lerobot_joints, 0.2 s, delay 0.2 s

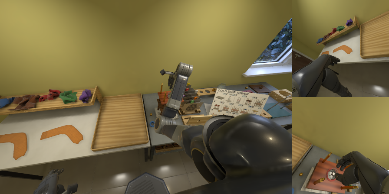R joints 9 46 30 92 -15 -93 -13, 531 -446 400, 3 1 -100, 86 -51 2, 15, tips 15 32 125, 24 62 126, 6 61 125, -10 41 60, -22 41 55. L joints 69 -40 -16 133 22 -62 -48, 298 295 254, 12 4 -99, -95 -28 -13, 96, tips 15 12 123, 21 -106 124, 4 -106 125, -13 -107 122, -28 -104 102. Torso joints 760. Base. Head -26 46. Camera 106 -38 863, 63 -30 -72, -44 -90 0
{"right_j1.pos": 8.6, "right_j2.pos": 45.5, "right_j3.pos": 29.8, "right_j4.pos": 92.3, "right_j5.pos": -15.2, "right_j6.pos": -93.4, "right_j7.pos": -13.3, "right_grip.pos": 15, "right_thumb_x.pos": 15.3, "right_thumb_y.pos": 31.8, "right_thumb_z.pos": 124.8, "right_index_x.pos": 24.1, "right_index_y.pos": 62.1, "right_index_z.pos": 125.7, "right_middle_x.pos": 5.6, "right_middle_y.pos": 60.7, "right_middle_z.pos": 125.0, "right_ring_x.pos": -10.4, "right_ring_y.pos": 41.2, "right_ring_z.pos": 59.9, "right_little_x.pos": -22.3, "right_little_y.pos": 40.9, "right_little_z.pos": 54.6, "left_j1.pos": 69.4, "left_j2.pos": -39.9, "left_j3.pos": -16.0, "left_j4.pos": 133.2, "left_j5.pos": 21.5, "left_j6.pos": -61.9, "left_j7.pos": -48.1, "left_grip.pos": 100, "left_thumb_x.pos": 15.0, "left_thumb_y.pos": 12.0, "left_thumb_z.pos": 123.1, "left_index_x.pos": 21.1, "left_index_y.pos": -105.7, "left_index_z.pos": 124.2, "left_middle_x.pos": 4.0, "left_middle_y.pos": -106.2, "left_middle_z.pos": 125.3, "left_ring_x.pos": -12.5, "left_ring_y.pos": -106.9, "left_ring_z.pos": 121.6, "left_little_x.pos": -28.2, "left_little_y.pos": -104.4, "left_little_z.pos": 102.2, "t1.pos": 759.9, "forward.pos": 0.0, "left.pos": 0.0, "turn_left.pos": 0.0, "pan.pos": -25.8, "tilt.pos": 45.7}

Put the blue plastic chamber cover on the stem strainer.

{"right_j1.pos": -10.2, "right_j2.pos": 38.7, "right_j3.pos": 23.1, "right_j4.pos": 103.4, "right_j5.pos": -36.9, "right_j6.pos": -103.0, "right_j7.pos": 17.4, "right_grip.pos": 14, "right_thumb_x.pos": 15.4, "right_thumb_y.pos": 32.7, "right_thumb_z.pos": 123.8, "right_index_x.pos": 24.1, "right_index_y.pos": 61.7, "right_index_z.pos": 124.8, "right_middle_x.pos": 6.6, "right_middle_y.pos": 61.6, "right_middle_z.pos": 125.0, "right_ring_x.pos": -10.4, "right_ring_y.pos": 40.6, "right_ring_z.pos": 65.6, "right_little_x.pos": -20.9, "right_little_y.pos": 39.1, "right_little_z.pos": 58.9, "left_j1.pos": 69.4, "left_j2.pos": -39.9, "left_j3.pos": -16.1, "left_j4.pos": 133.2, "left_j5.pos": 21.4, "left_j6.pos": -61.9, "left_j7.pos": -48.1, "left_grip.pos": 100, "left_thumb_x.pos": 15.0, "left_thumb_y.pos": 12.0, "left_thumb_z.pos": 123.1, "left_index_x.pos": 21.1, "left_index_y.pos": -105.7, "left_index_z.pos": 124.2, "left_middle_x.pos": 4.0, "left_middle_y.pos": -106.2, "left_middle_z.pos": 125.3, "left_ring_x.pos": -12.6, "left_ring_y.pos": -106.9, "left_ring_z.pos": 121.5, "left_little_x.pos": -28.2, "left_little_y.pos": -104.4, "left_little_z.pos": 102.2, "t1.pos": 759.9, "forward.pos": 0.1, "left.pos": 0.1, "turn_left.pos": 0.0, "pan.pos": -25.7, "tilt.pos": 45.7}
